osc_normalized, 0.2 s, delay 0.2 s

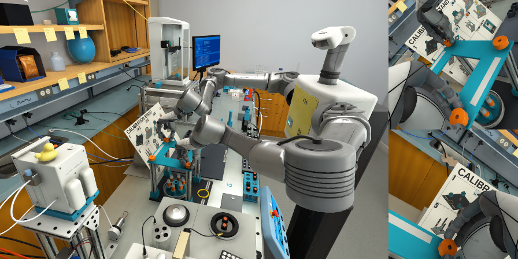R 698 -21 235, 0 1 -100, 96 -30 0, 19, tips 16 32 134, 25 68 135, 7 67 134, -11 46 62. L 575 168 234, 0 0 -100, -73 68 0, 17, tips 16 -33 134, 26 -68 136, 6 -64 134, -11 -47 60. Base. Camera 527 830 731, 4 -89 -46, -100 -6 3

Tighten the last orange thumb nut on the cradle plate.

[0.000, 0.000, 0.000, 0.001, 0.006, -0.030, 0.92, 0.000, 0.008, -0.004, 0.000, -0.007, -0.007, 0.000, -0.009, -0.004, 0.000, 0.000, 0.000, 0.000, 0.002, 0.000, 0.000, 0.000, 0.000, 0.96, 0.000, 0.000, 0.000, 0.000, 0.000, 0.000, 0.000, 0.000, 0.000, 0.000, 0.000, 0.000, 0.000, -0.001, -0.001]
